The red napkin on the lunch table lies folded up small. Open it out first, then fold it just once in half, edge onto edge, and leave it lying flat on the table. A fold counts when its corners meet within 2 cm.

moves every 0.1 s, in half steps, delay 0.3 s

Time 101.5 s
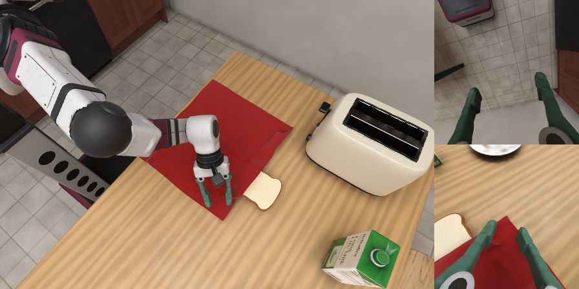C563 R500672291519577439402513487040e453585298 L391665515500600500419500558100e359629466

R502500506492466496500
R505496506491468494500
R509496508491468494500
R513496507490468493500
R513498510491468492500
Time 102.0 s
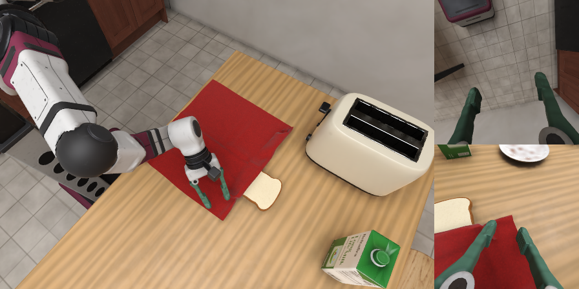C563 R499673293536572441410512459040e447591293 L391665515500600500419500558100e359629466

R511500512492466493500
R507502512492466496500
R503504513490468497500
R501508512488468497500
R499512508489466498500
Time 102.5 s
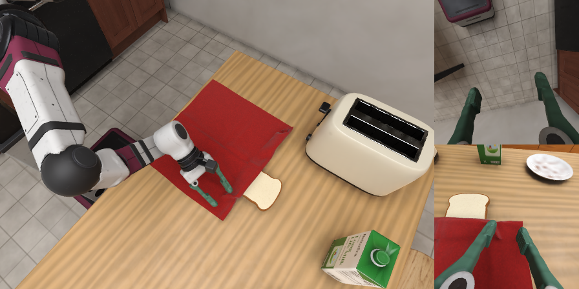C563 R502672295558565450428512432040e438599287 L391665515500600500419500558100e359629466

R492516503487468500500
R490516500486472501500
R496510501490482500500
R498504501
hold
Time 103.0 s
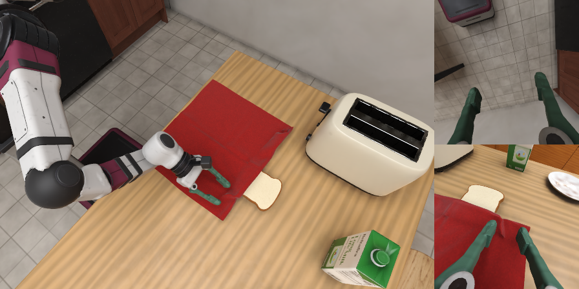C563 R502675298572559463452503412040e427607284 L391665515500600500419500558100e359629466

R500500500
R500500500501500502490
R503506498500500500500
R508514497
R509516498
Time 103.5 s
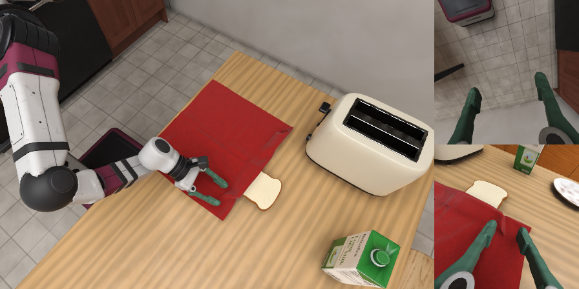C563 R501676298575558466459499409040e424609284 L391665515500600500419500558100e359629466

R510516500
R509516498502500499500
R507514500
R504508499
hold
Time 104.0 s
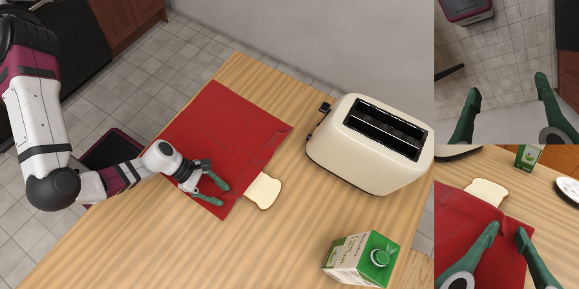C563 R503679298575557466459499409030e423614285 L391665515500600500419500558100e359629466

R502508499501500502490
R502508499501500502490
R502508499503500500490
hold
R502506499501500502490
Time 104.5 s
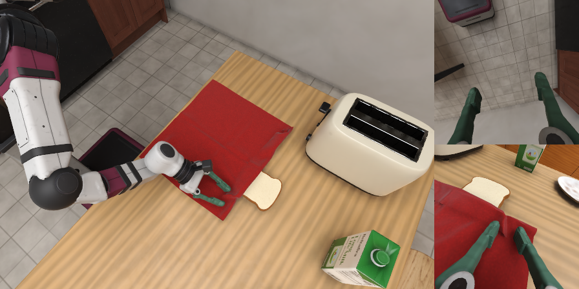C563 R504681298575557466460499408030e423616286 L391665515500600500419500558100e359629466

R503506500501500502490
R503506500501500502492
R502506499503500500495
hold
R500504500
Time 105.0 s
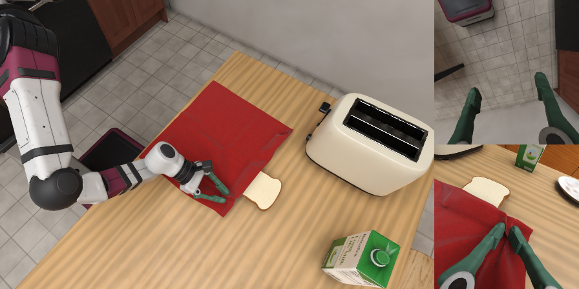C563 R504681297575557467460499408006e423616286 L391665515500600500419500558100e359629466

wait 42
R502502499500500500500
hold
hold
R500502500
R500500500
hold
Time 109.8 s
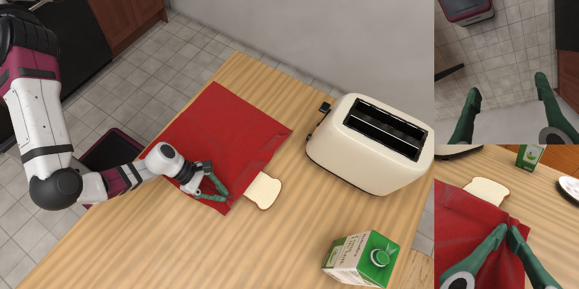C563 R504681297575557467460500408002e423616286 L391665515500600500419500558100e359629466

hold
hold
R500502500500500500528
hold
hold
hold
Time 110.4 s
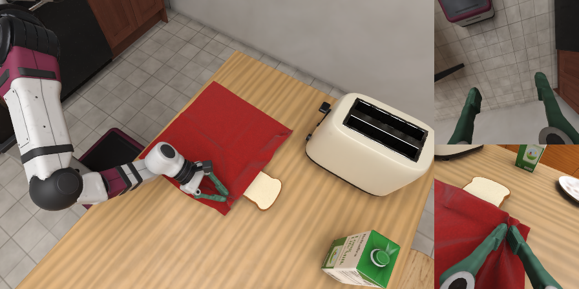C563 R504681297575557467460500408002e423616286 L391665515500600500419500558100e359629466

hold
R500502497
hold
hold
hold
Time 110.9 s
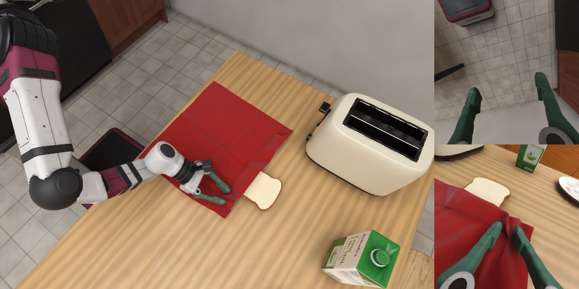C563 R504681298576557467460500408025e423616286 L391665515500600500419500558100e359629466

R502498499
R502494499
hold
hold
hold
hold
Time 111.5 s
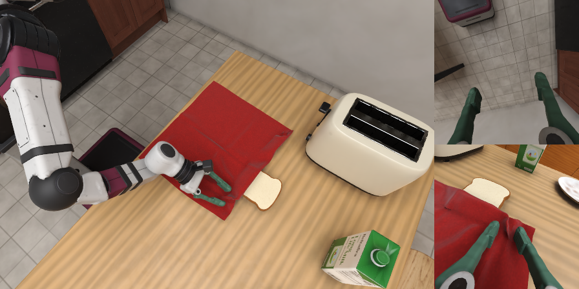C563 R505680297575557467460500408030e423615285 L392665515500600500419500558100e359629466

hold
R498498497
R498498494500502500470
R499498496
hold
hold
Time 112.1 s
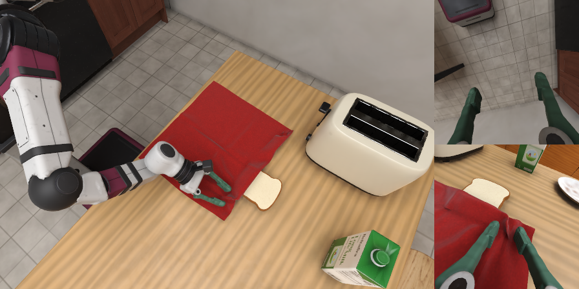C563 R504680297575557467460500408030e423614285 L392665515500600500419500558100e359629466

hold
hold
hold
hold
hold
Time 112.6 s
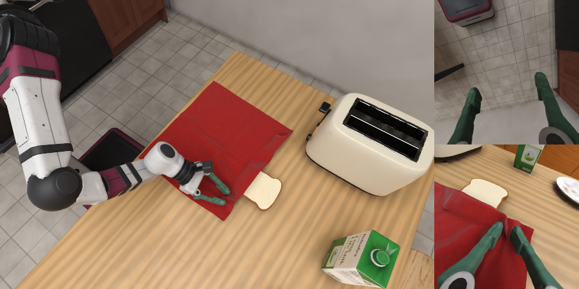C563 R504679297575557466459500409008e423614285 L391665515500600500419500558100e359629466

hold
hold
hold
hold
hold
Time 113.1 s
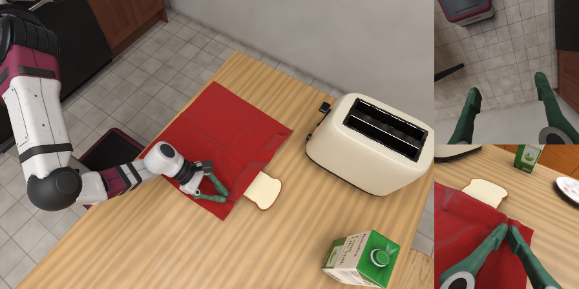C563 R504679297575557466459500409001e423614285 L391665515500600500419500558100e359629466

hold
hold
hold
R502502499
hold
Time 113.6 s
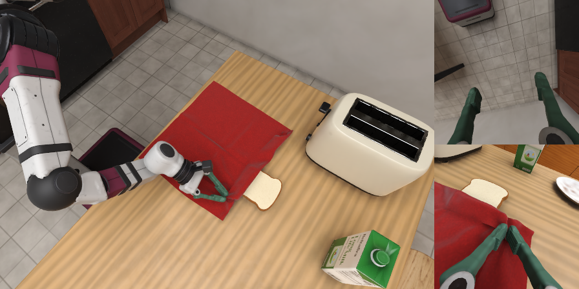C563 R504679297575557466459500409001e423614285 L391665515500600500419500558100e359629466

hold
hold
hold
hold
hold
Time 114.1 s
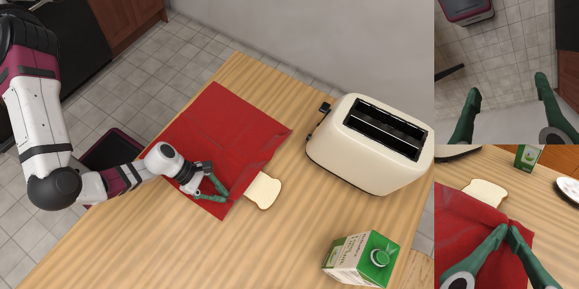C563 R504680297575557467459500409001e423614285 L391665515500600500419500558100e359629466

hold
R503494498500504510500
R505488496502510519500
R506488498501512522500
R504488499500512523500
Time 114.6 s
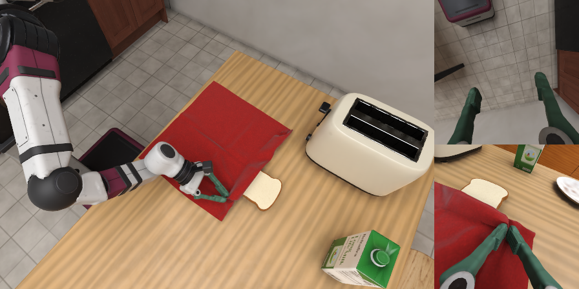C563 R504680297575557467459500409001e423614285 L391665515500600500419500558100e359629466

R503488498499512521500
R504490495495512519500
R505492496493510518500
R505492496494510515500
R502494496497506510500
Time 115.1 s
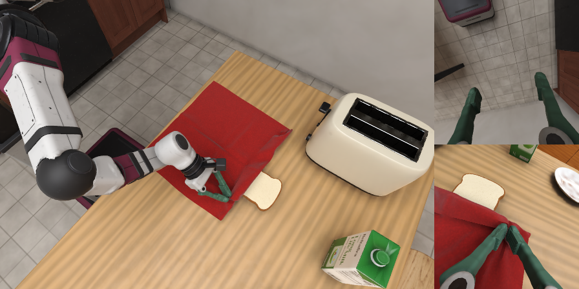C563 R506676296559570460451492413001e437599287 L391665515500600500419500558100e359629466

R502498499498502504500
hold
hold
hold
hold
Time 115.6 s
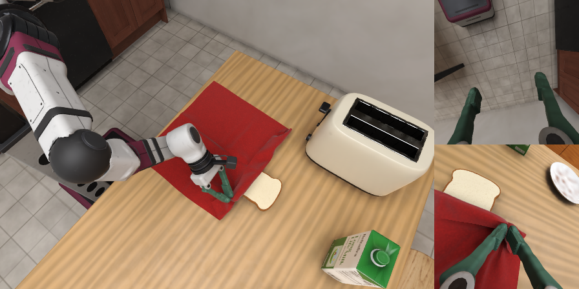C563 R506675295548574453447482417001e445593291 L391665515500600500419500558100e359629466

hold
hold
hold
hold
hold
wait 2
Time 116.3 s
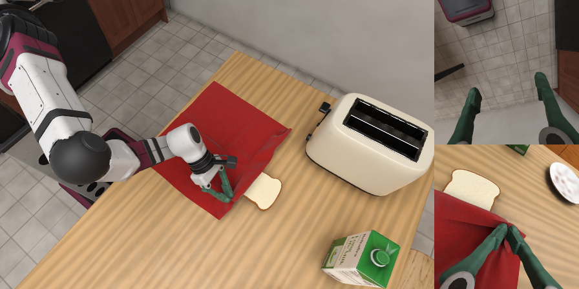C563 R506675295548574453447482417001e445593291 L391665515500600500419500558100e359629466

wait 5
R502498499499504508500
R504494495498506517500
R506492495497506520500
R505494494499506521500
R506496491503508528500
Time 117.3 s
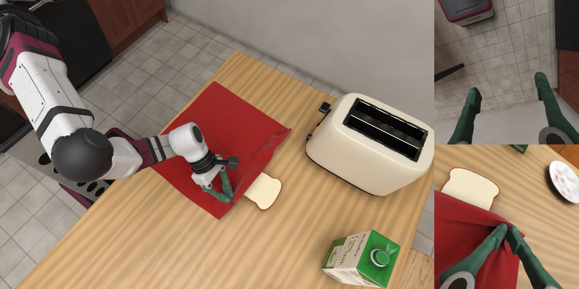C563 R507674294544576452446479418001e446592292 L391665515500600500419500558100e359629466

R509496488510506533500
R514496489516502531500
R516498491522500526500
R512500493524498515500
R508500494520496507500
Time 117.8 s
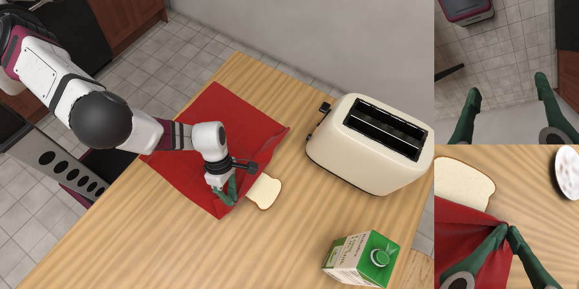C563 R509673292522586454449469420001e456581301 L391665515500600500419500558100e359629466

R507498492519496505500
R508498491518496504500
R513500490524494502500
R517502487530494500500
R519502485528494504500
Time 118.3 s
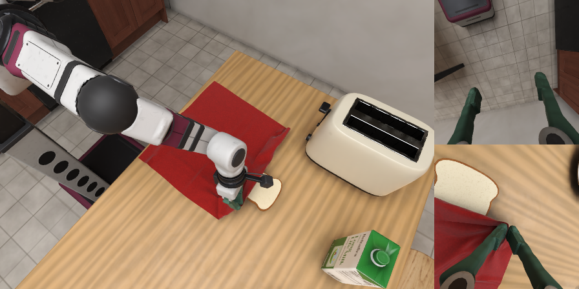C563 R512673290513595473454481413001e459578306 L391665515500600500419500558100e359629466

R517508487523496510500
R516514488517498512500
R514518489511498512500
R506514495506498508500
R498506501501500504500
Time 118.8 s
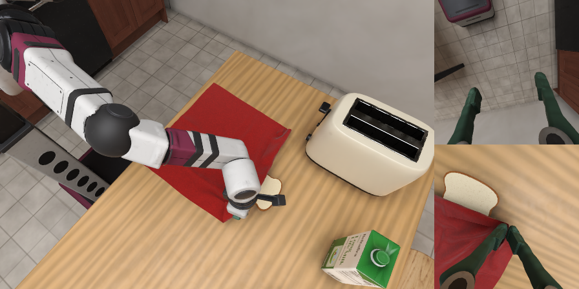C563 R517674286509600497458501409001e457590302 L391665515500600500419500558100e359629466

R499498498
hold
hold
hold
hold
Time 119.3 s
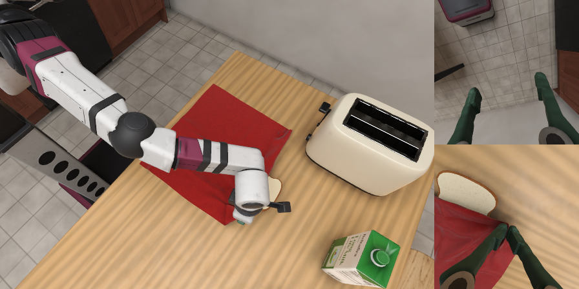C563 R518676285503600501459502409001e461603307 L391665515500600500419500558100e359629466

R500500500
hold
hold
hold
hold
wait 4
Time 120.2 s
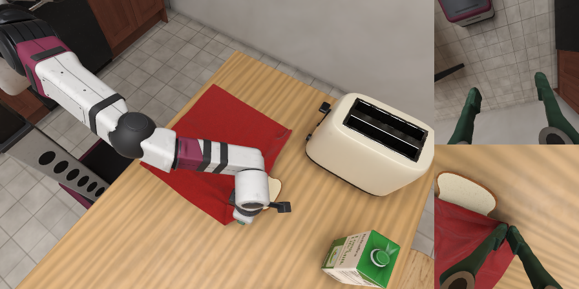C563 R518676285503600501459502409001e461603307 L391665515500600500419500558100e359629466

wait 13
R503506498
R503512498500500500538
R503512500
R502504499500500500500
hold
hold
R498500501
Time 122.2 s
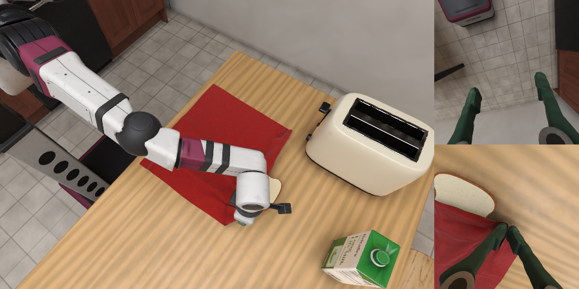C563 R519678285503600501459502409005e462606309 L392665515500600500419500558100e359629466

hold
hold
R502496499
R498484501495500496500
R491476504491498494500
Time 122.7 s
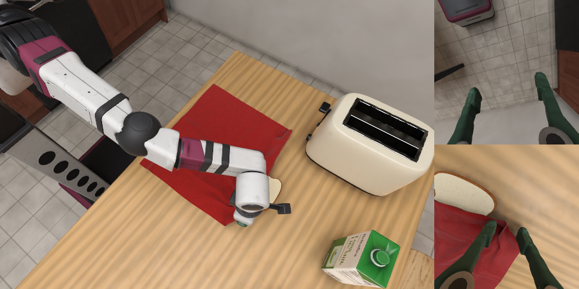C563 R519678285503600501459502409040e462606309 L391665515500600500419500558100e359629466

R480474507489498496500
R482470509489500496500
R483470511489500496500
R484474509491500494500
R488486507493500498500
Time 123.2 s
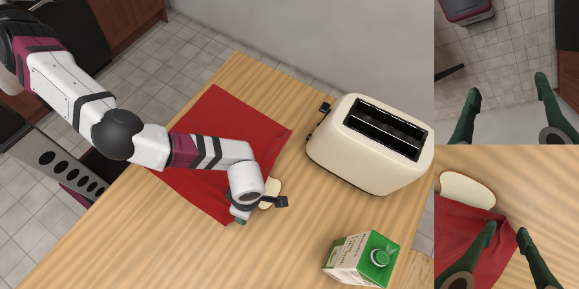C563 R517673286507600494459497409040e458594302 L391665515500600500419500558100e359629466

hold
hold
R500500497
hold
hold
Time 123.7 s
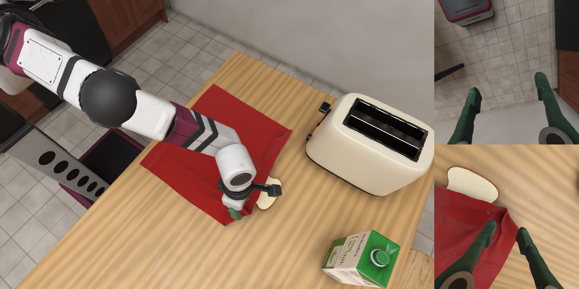C563 R514669288510599487459492409040e460577308 L391665515500600500419500558100e359629466

R498498501
R498498501
R498498501
hold
hold
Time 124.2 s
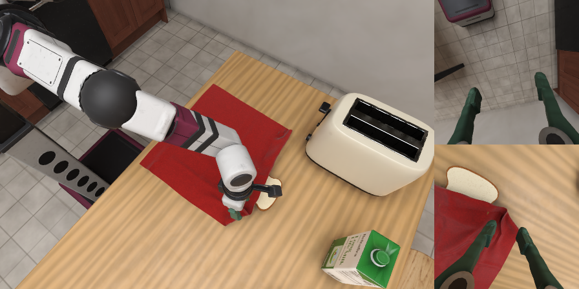C563 R514669287510599487459492409040e460577308 L391665515500600500419500558100e359629466

R492508506503512500460
R486518511507526502500
R484518515507530502500
R484514515507530502500
R484512515505530504500
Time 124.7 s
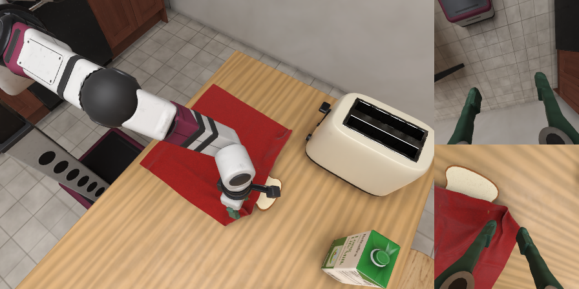C563 R513670289508599488454493412039e461576308 L391665515500600500419500558100e359629466

R484512515505530504500
R483510513507530502500
R484510515507530502500
R484512515507530502500
R485512514504528502500
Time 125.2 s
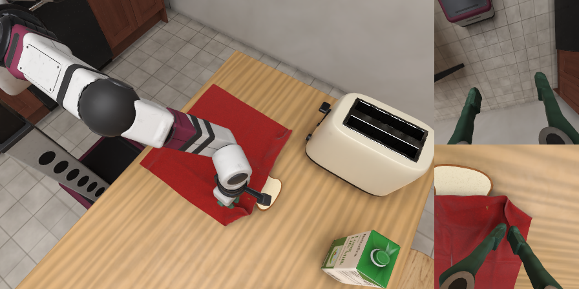C563 R508674293503600492430496429000e459579306 L391665515500600500419500558100e359629466

R489514508502518499500
R492516503500508497500
R494518499499502496500
R498518501498502494500
R498518501498502494500
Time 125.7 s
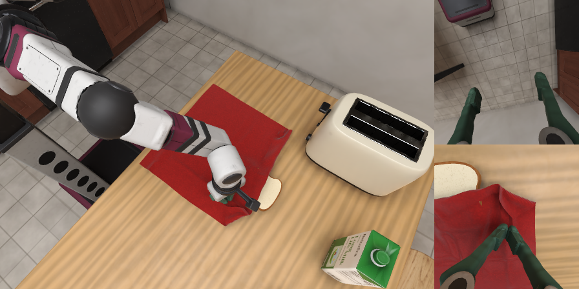C563 R505677296501600496416499446000e459580305 L391665515500600500419500558100e359629466

R498516501498502494500
R501510494495502494500
R507502487492502493500
R508500484492502496500
R509500483492500496500
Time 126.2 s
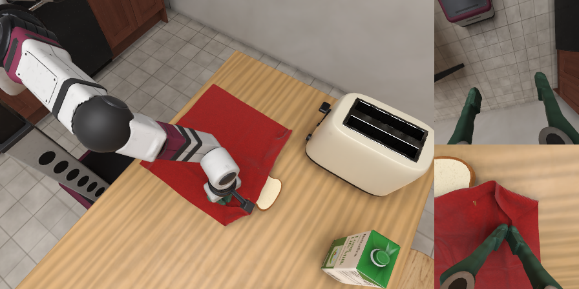C563 R504682295506600493414502448000e456584301 L391665515500600500419500558100e359629466

R510500480491500494500
R509498478494502495500
R510498480494502495500
R510498480494500495500
R510498480495500496500
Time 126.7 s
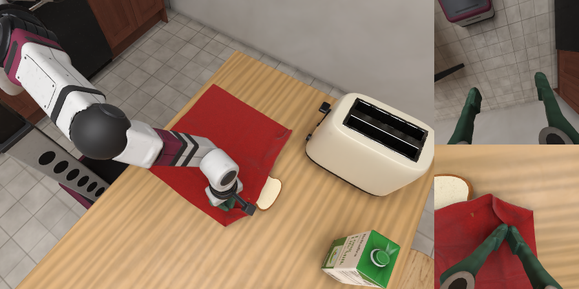C563 R506682291510598486414502449000e454586299 L391665515500600500419500558100e359629466

R508496481495500496500
R509496483
R511496482498502497500
R510498480496502495500
R510498480
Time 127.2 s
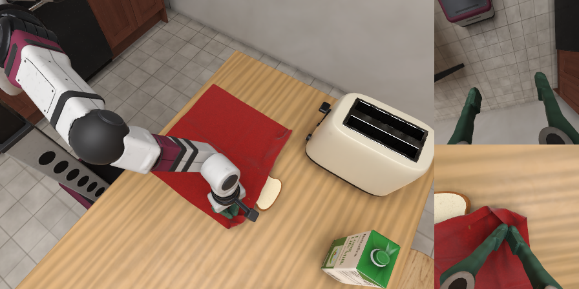C563 R509681285514597481414502449000e453588298 L391665515500600500419500558100e359629466

R512500476496500495500
R514502472498500494500
R517504469498502494500
R517504469497502492500
R517502469495500494500
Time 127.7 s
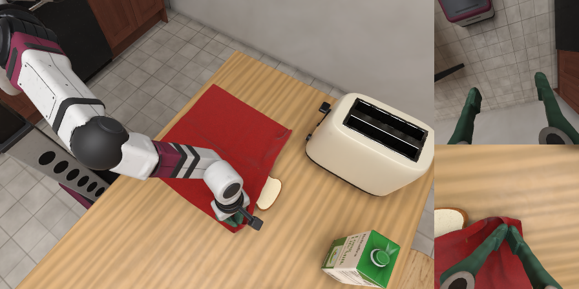C563 R512681279517596478413504450000e452591297 L391665515500600500419500558100e359629466

R517500469496500495500
R517500469496502495500
R515498471496502495500
R508482481
R501462494
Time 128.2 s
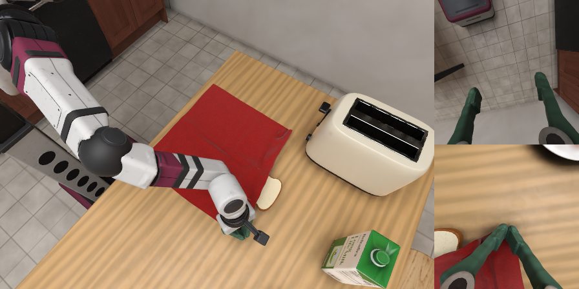C563 R517682271521595476413507451000e451599297 L391665515500600500419500558100e359629466

R496448508499500498500
R491448517
R491468514
hold
hold
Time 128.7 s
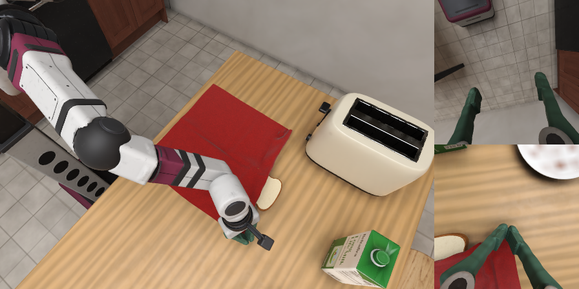C563 R518673269524594474413508451000e453592297 L391665515500600500419500558100e359629466

R500502500
hold
hold
R504488522507512500540
R507478542516524501500
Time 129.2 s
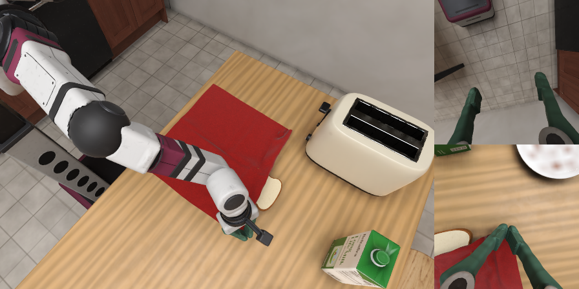C563 R517671270523594474413508451000e454584299 L391665515500600500419500558100e359629466

R510474553517530502500
R510476553518530504500
R512480552520530503500
R513484550518530501500
R514490552518528501500
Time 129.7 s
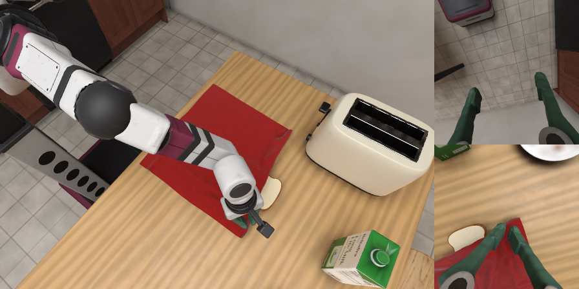C563 R519666281518597482405512472015e459578306 L391665515500600500419500558100e359629466

R515494556518528501500
R517498558518530501500
R519500558519528498500
R521500560519528498500
R522500561519528498500
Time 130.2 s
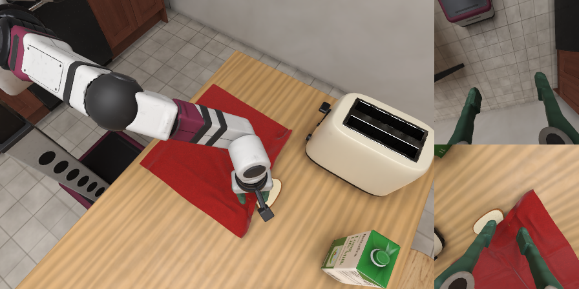C563 R523663294514599493401514499040e461579308 L391665515500600500419500558100e359629466

R523500563519528495500
R523500563519528495500
R527500562520528497500
R529500561519530498500
R531500560518530497500
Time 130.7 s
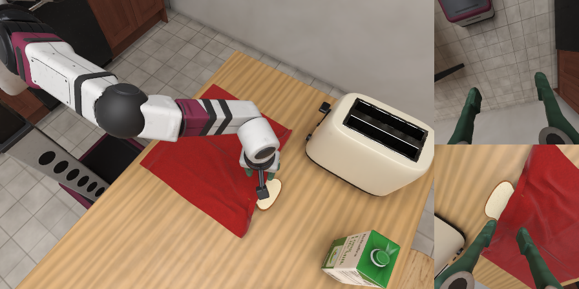C563 R529663311517598506405514528040e462585308 L391665515500600500419500558100e359629466

R531502560518530497500
R533508560514530499500
R537514562512532499500
R540522565512532499500
R540528565512532499500
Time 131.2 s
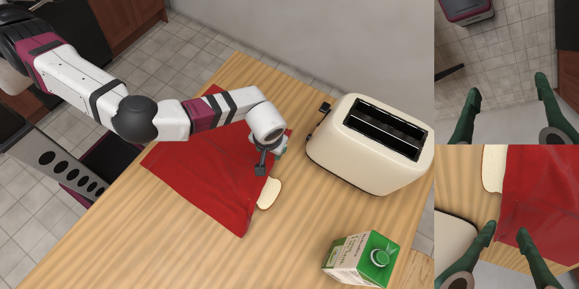C563 R538664330522596518419508559040e465599312 L391665515500600500419500558100e359629466

R540532562510532500500
R538532556509530498500
R524520535504518499500
R507506510
hold
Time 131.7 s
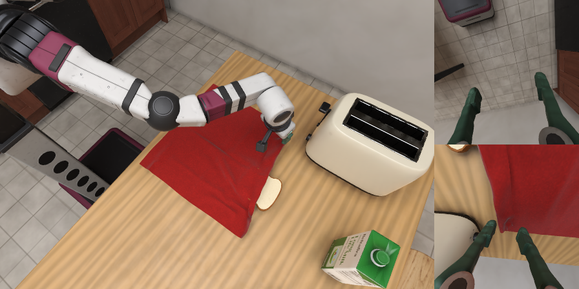C563 R548671346527594520439500579040e471613327 L391665515500600500419500558100e359629466

hold
hold
hold
hold
R502502499
